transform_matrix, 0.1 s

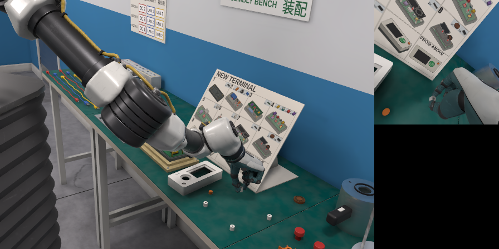R 295 -632 46, 0 0 -100, 73 -68 0, 1, tips 15 34 124, 16 56 126, 7 44 68, -10 41 60, -21 40 55. Base. Camera -598 -696 625, 88 23 -41, 28 -96 5
matrix: 0.683 0.731 0.002 0.295 0.731 -0.683 0.000 -0.632 0.001 0.001 -1.000 0.046; gripper: 0.001; thumb: 0.015 0.034 0.124; index: 0.016 0.056 0.126; middle: 0.007 0.044 0.068; ring: -0.010 0.041 0.060; little: -0.021 0.040 0.055
base: 0.000 0.000 0.000

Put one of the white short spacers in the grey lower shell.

matrix: 0.750 0.661 0.001 0.334 0.661 -0.750 0.000 -0.580 0.001 0.001 -1.000 0.055; gripper: 0.000; thumb: 0.016 0.040 0.123; index: 0.017 0.051 0.124; middle: 0.007 0.044 0.067; little: -0.020 0.040 0.055
